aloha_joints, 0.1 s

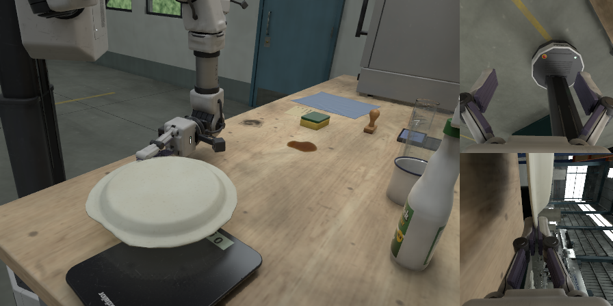R joints 105 31 103 -82 -93 91, 307 -593 68, -62 -78 -7, -4 -6 100, 2. L joints 146 0 98 0 -48 0, 563 247 229, 0 0 -100, 0 -100 0, 96. Torso joints 730. Camera 347 -1163 346, 19 89 -42, 98 -17 8
[2.545, 0.001, 1.708, 0.002, -0.835, -0.002, 1.00, 1.834, 0.540, 1.793, -1.423, -1.631, 1.582, 0.02, 0.730]

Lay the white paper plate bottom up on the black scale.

[2.545, 0.000, 1.708, 0.000, -0.835, 0.000, 1.00, 1.830, 0.653, 1.679, -1.542, -1.645, 1.474, 0.00, 0.730]
